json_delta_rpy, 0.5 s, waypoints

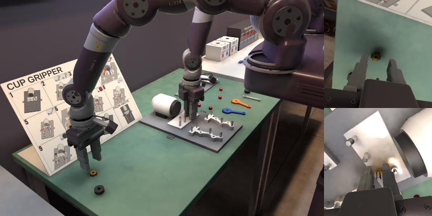R 373 45 33, 0 0 -100, 94 -34 0, 20. L 452 466 49, 0 0 -100, 10 -99 0, 39. Base. Camera -127 858 571, 54 -69 -47, -79 -61 -2

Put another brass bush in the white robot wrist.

{"right": {"position": {"x": 2.1, "y": -4.9, "z": 49.1}, "rotation": {"roll": 0.0, "pitch": 0.0, "yaw": 0.5}}, "left": {"position": {"x": -0.1, "y": 0.0, "z": 0.1}}, "base": {"forward": 0.1, "left": -0.1, "turn_left": 0.0}}
